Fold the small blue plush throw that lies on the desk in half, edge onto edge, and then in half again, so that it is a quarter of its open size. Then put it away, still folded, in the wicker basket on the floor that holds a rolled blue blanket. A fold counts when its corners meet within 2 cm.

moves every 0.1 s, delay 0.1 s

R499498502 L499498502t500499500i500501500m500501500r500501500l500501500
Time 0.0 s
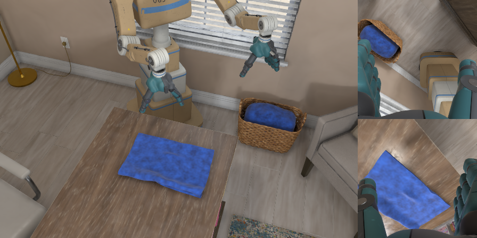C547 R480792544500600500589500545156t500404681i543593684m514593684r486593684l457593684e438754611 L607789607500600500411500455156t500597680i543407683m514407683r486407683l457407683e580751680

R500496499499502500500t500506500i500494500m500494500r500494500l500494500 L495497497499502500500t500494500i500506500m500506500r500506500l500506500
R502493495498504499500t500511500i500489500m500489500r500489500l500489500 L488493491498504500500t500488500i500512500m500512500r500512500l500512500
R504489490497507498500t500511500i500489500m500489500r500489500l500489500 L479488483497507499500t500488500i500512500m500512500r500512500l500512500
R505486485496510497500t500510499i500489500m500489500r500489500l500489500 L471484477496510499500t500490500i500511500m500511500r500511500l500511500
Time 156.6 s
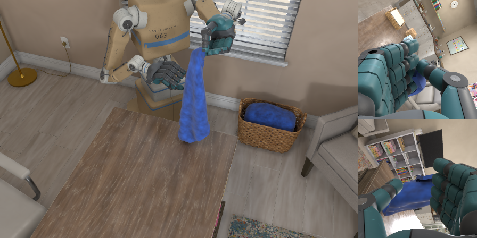C547 R502791581586504449490404476055t500458680i543539683m514539683r486539683l457539683e395840654 L531707534456518412449415509000t500511680i543492684m514492684r486492684l457492684e562757647

R496501494511500490500 L501498497500496500500
R494502491515501486500 L501498494500495500500
R493502489516501485500 L502498493499494500500
R493502489516501484500 L503498493499493500500
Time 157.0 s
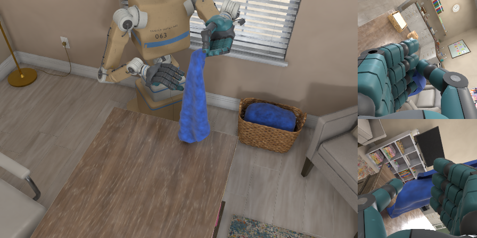C547 R500792577586499449475412459055t500458680i543539683m514539683r486539683l457539683e390838654 L531707531462518409448415505000t500511680i543492684m514492684r486492684l457492684e559756647

R494502489517502484500 L502499492500493500500
R496501489517502483500 L502498492500493500500
R498501488516501483500 L502498492500493500500
R500502486515500483500 L502498492500493500500
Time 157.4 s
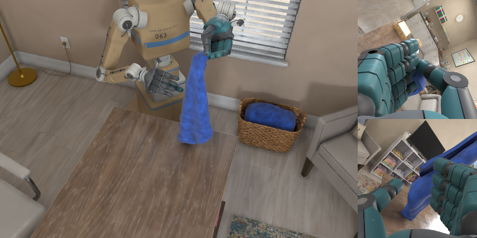C547 R497793571584491446454435440055t500458680i543539683m514539683r486539683l457539683e391839657 L532707527471518406448415500000t500511680i543492684m514492684r486492684l457492684e556755645

R502502484515500482500 L502498492499493500500
R503501483515500482500 L502498493499493500500
R504501484515500482500 L502498493500493500500
R505501484514500482500 L501498495500494500500
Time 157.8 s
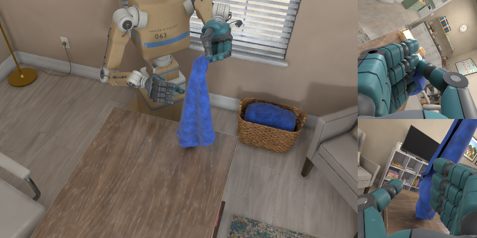C547 R498794563580481443441465427055t500458680i543539683m514539683r486539683l457539683e398842658 L533707522481518403448415495000t500511680i543492684m514492684r486492684l457492684e551753644

R505501484514500482500 L501498498500496500500
R504501487512500485500
R503500490509501489500 L501498502
R502498495505501494500
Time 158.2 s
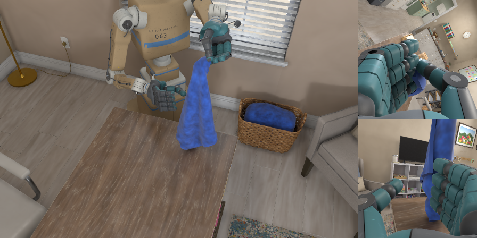C547 R499796556575473439436496423055t500458680i543539683m514539683r486539683l457539683e406845658 L534707520485518403448415492000t500511680i543492684m514492684r486492684l457492684e550752644

hold
hold
R500498502500500500500
hold
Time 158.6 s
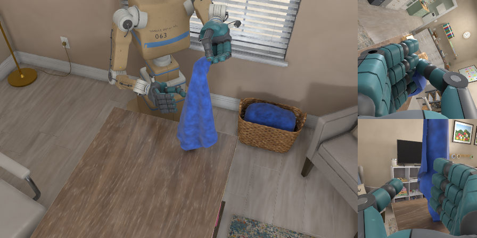C547 R500796555573473438435500424055t500458680i543539683m514539683r486539683l457539683e406845658 L533707520485518403448415492000t500511680i543492684m514492684r486492684l457492684e550752644

hold
L501498503
L501498504
hold
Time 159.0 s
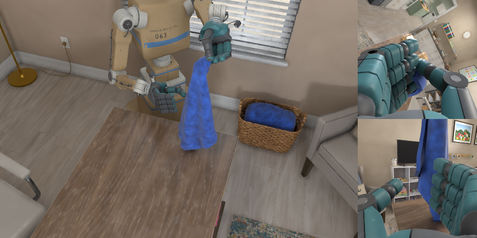C547 R500796555573473438436500424055t500458680i543539683m514539683r486539683l457539683e406845658 L534707520485518403448415492000t500511680i543492684m514492684r486492684l457492684e550752644

hold
hold
hold
hold
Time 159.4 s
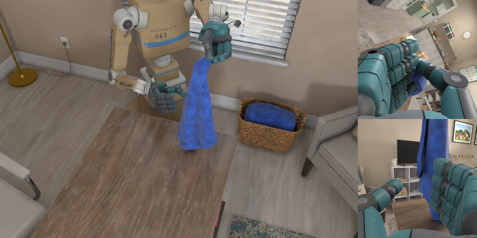C547 R500796555573473438436500424055t500458680i543539683m514539683r486539683l457539683e406845658 L534707521485518403448415492000t500511680i543492684m514492684r486492684l457492684e550752644

hold
hold
hold
hold
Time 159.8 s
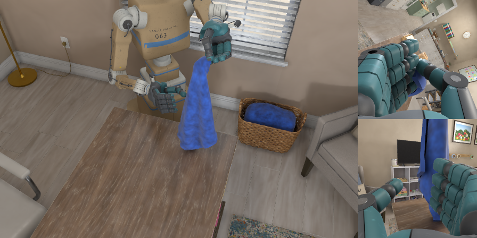C547 R500796555573473438436500424055t500458680i543539683m514539683r486539683l457539683e406845658 L534707521485518403448415492000t500511680i543492684m514492684r486492684l457492684e550752644

hold
hold
hold
hold
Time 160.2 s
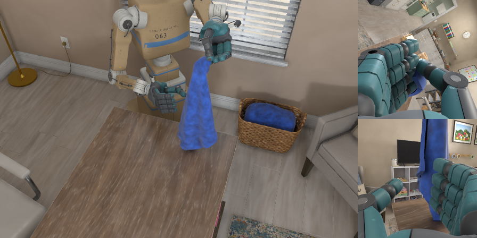C547 R500796555573473438436500424055t500458680i543539683m514539683r486539683l457539683e406845658 L534707521485518403448415492000t500511680i543492684m514492684r486492684l457492684e550752644

hold
hold
hold
hold
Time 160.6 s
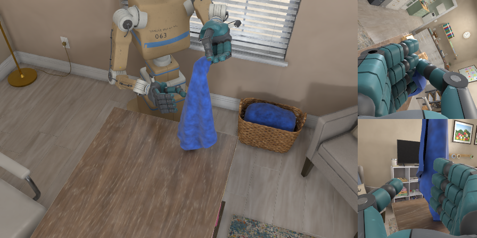C547 R500796555573473438436500424055t500458680i543539683m514539683r486539683l457539683e406845658 L534707521485518403448415492000t500511680i543492684m514492684r486492684l457492684e550752644

hold
hold
hold
hold
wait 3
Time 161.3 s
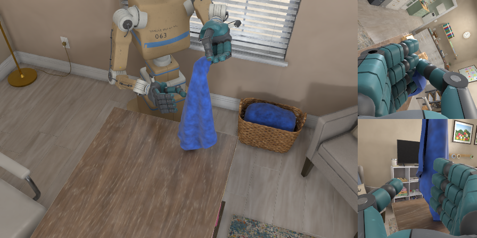C547 R500796555573473438436500424055t500458680i543539683m514539683r486539683l457539683e406845658 L534707521485518403448415492000t500511680i543492684m514492684r486492684l457492684e550752644

hold
hold
hold
hold
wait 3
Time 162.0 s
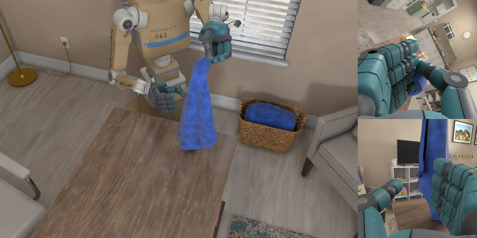C547 R500796555573473438436500424055t500458680i543539683m514539683r486539683l457539683e406845658 L534707521485518403448415492000t500511680i543492684m514492684r486492684l457492684e550752644

hold
hold
hold
hold
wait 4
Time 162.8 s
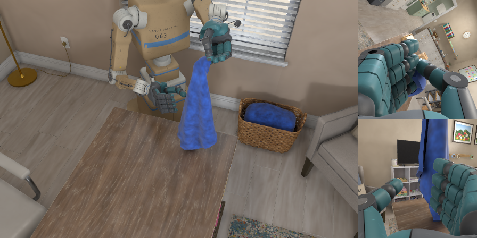C547 R500796555573473438436500424055t500458680i543539683m514539683r486539683l457539683e406845658 L534707521485518403448415492000t500511680i543492684m514492684r486492684l457492684e550752644

hold
hold
hold
hold
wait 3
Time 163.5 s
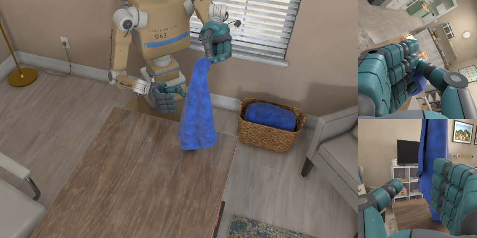C547 R500796555573473438436500424055t500458680i543539683m514539683r486539683l457539683e406845658 L534707521485518403448415492000t500511680i543492684m514492684r486492684l457492684e550752644

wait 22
R508494495t500502500i500498500m500498500r500498500l500498500
R515490488t500505500i500495500m500495500r500495500l500495500
R520487483
R521488482t500505500i500495500m500495500r500495500l500495500
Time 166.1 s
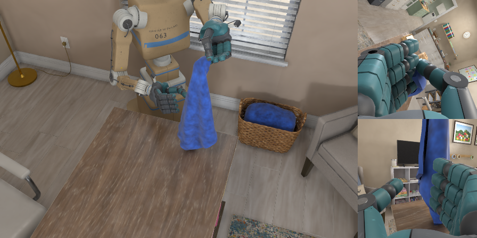C547 R504794551573472438436500423050t500460680i543536683m514536683r486536683l457536683e412844652 L534707521485518403448415492000t500511680i543492684m514492684r486492684l457492684e550752644

R519488484i500499500m500499500r500499500l500499500
R516489487t500509498i500497499m500497499r500497499l500497499
R514491490t500502500i500499500m500499500r500499500l500499500
R512492491t500507499i500497500m500497500r500497500l500497500
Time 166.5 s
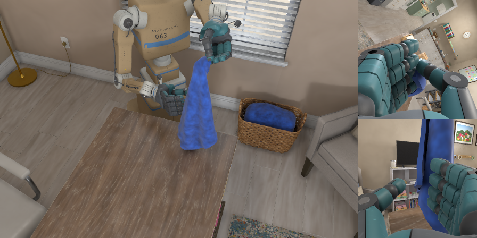C547 R512790544574472438436500423041t500465680i543533683m514533683r486533683l457533683e420842645 L534707521485518403448415492000t500511680i543492684m514492684r486492684l457492684e550752644

R510493492t500499501i500500501m500500501r500500501l500500501
R509492493
R506495496i500501500m500501500r500501500l500501500
Rt500498500
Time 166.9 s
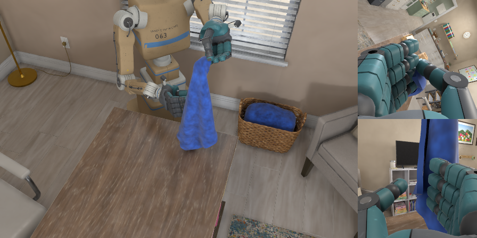C547 R516787539574472438436500423040t500466680i543532684m514532684r486532684l457532684e423840641 L534707521485518403448415492000t500511680i543492684m514492684r486492684l457492684e550752644

hold
hold
hold
hold
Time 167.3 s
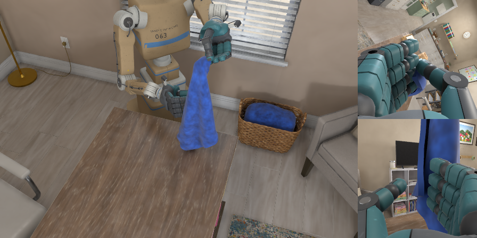C547 R516787539574472438436500424041t500465680i543532683m514532683r486532683l457532683e423840641 L534707521485518403448415492000t500511680i543492684m514492684r486492684l457492684e550752644

hold
hold
hold
hold
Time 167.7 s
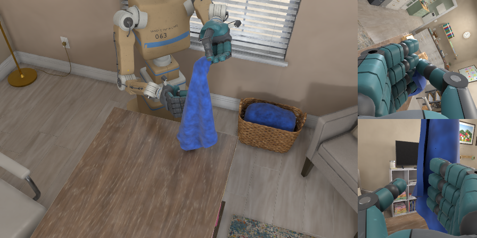C547 R516787539573472438436500424041t500465680i543532683m514532683r486532683l457532683e423840641 L534707521485518403448415492000t500511680i543492684m514492684r486492684l457492684e550752644

hold
hold
hold
hold
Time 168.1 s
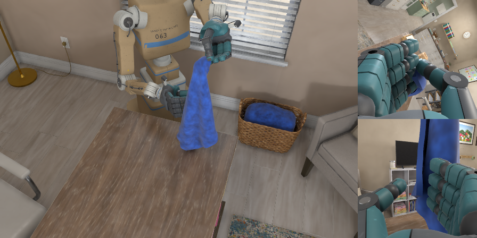C547 R516787539573472438436500424041t500465680i543532683m514532683r486532683l457532683e423840641 L534707521485518403448415492000t500511680i543492684m514492684r486492684l457492684e550752644

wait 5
R503498500t500501500i500499500m500499500r500499500l500499500
R505498499t500505500i500495500m500495500r500495500l500495500
R504497499
Rt500505500i500495500m500495500r500495500l500495500
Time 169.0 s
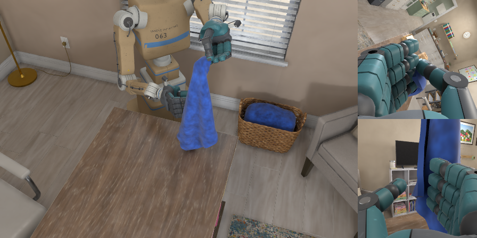C547 R517788538574473438436500424037t500467680i543530683m514530683r486530683l457530683e424840640 L534707521485518403448415492000t500511680i543492684m514492684r486492684l457492684e550752644

R500497502t500505500i500495500m500495500r500495500l500495500
Rt500505500i500495500m500495500r500495500l500495500
Rt500505500i500495500m500495500r500495500l500495500
Rt500505500i500495500m500495500r500495500l500495500
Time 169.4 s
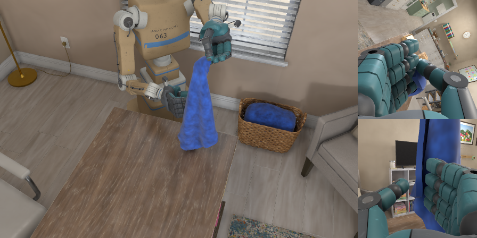C547 R517787538573472438436500424026t500472680i543524683m514524683r486524683l457524683e424840640 L534707521485518403448415492000t500511680i543492684m514492684r486492684l457492684e550752644

Rt500505500i500495500m500495500r500495500l500495500
Rt500505500i500495500m500495500r500495500l500495500
Rt500505500i500495500m500495500r500495500l500495500
Rt500505500i500495500m500495500r500495500l500495500
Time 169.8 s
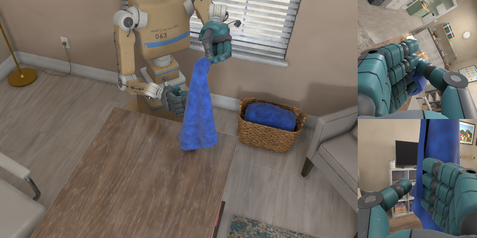C547 R517787538573473438436500424016t500477680i543518683m514518683r486518683l457518683e424840640 L534707521485518403448415492000t500511680i543492684m514492684r486492684l457492684e550752644

Rt500504500i500495500m500495500r500495500l500495500
Rt500504500i500495500m500495500r500495500l500495500
Rt500504500i500495500m500495500r500495500l500495500
Rt500504500i500495500m500495500r500495500l500495500
